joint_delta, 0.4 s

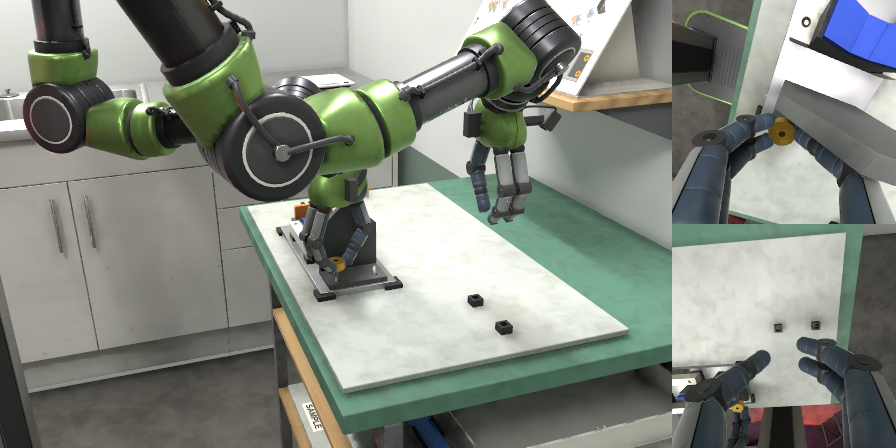R joints -10 22 85 40 -97 108, 588 -58 164, 0 0 -100, 2 -100 0, 27, tips 0 -23 145, 12 21 146, -12 22 146. L joints -33 -10 108 -28 -73 -130, 404 65 65, -4 -1 -100, 97 25 -5, 18, tips 0 18 145, 12 -18 146, -12 -17 146. Torso joints 765. Base. Camera 149 -814 487, 26 89 -37, 96 -29 -3

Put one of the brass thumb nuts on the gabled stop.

R500500500500500500499t500500500i500500500m500499500 L498499494493507512485t500487495i500512496m500512496
